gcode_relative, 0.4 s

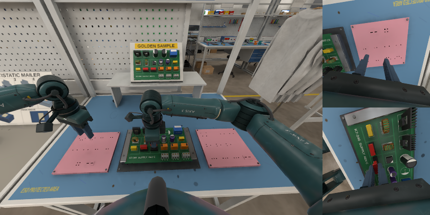R 375 20 82, 0 0 -100, 100 0 0, 11. L 399 299 123, 0 0 -100, 33 94 0, 41. Base. Camera 115 -3 481, 78 -2 -63, -3 -100 0

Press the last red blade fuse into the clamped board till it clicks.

T1 G91 G1 X0.0 Y-0.3 Z-2.0 A0.0 B0.0 C0.0 S0.0
T2 G91 G1 X-0.5 Y0.1 Z0.2 A-0.3 B-0.2 C-0.3 S40.8
